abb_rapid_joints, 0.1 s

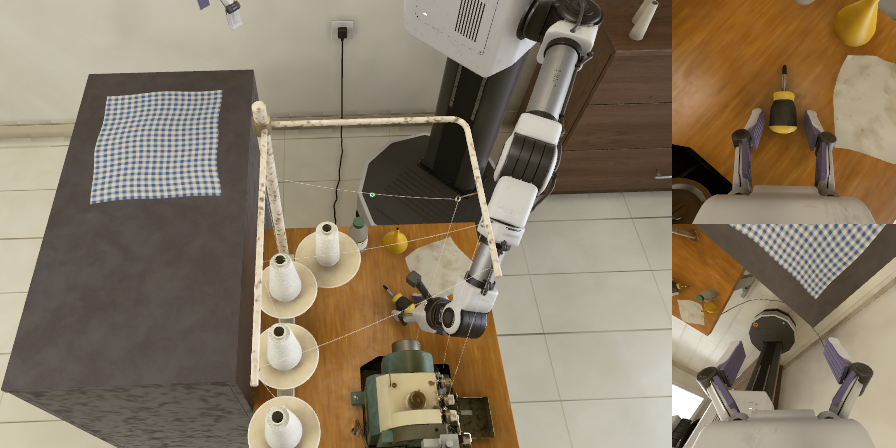R joints 152 6 78 0 -74 0, 584 -275 469, 0 9 -100, -5 -100 -9, 96. L joints 91 19 48 35 -66 -138, 637 320 22, -8 -59 -81, -99 13 0, 52. Torso joints 657. Camera 1110 535 1196, -38 -36 -85, -68 73 0
T_ROB_R: MoveAbsJ [152.4,5.8,78.4,-0.1,-73.9,0.1], vmax, fine, tool0;
T_ROB_R: g_MoveTo 96.0;
T_ROB_L: MoveAbsJ [91.3,19.1,47.8,35.1,-65.9,-137.5], vmax, fine, tool0;
T_ROB_L: g_MoveTo 51.9;
Set_torso [657.4];

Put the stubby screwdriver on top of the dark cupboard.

T_ROB_R: MoveAbsJ [152.4,5.8,78.4,-0.1,-74.0,0.1], vmax, fine, tool0;
T_ROB_L: MoveAbsJ [91.4,19.2,47.9,35.0,-65.8,-137.5], vmax, fine, tool0;
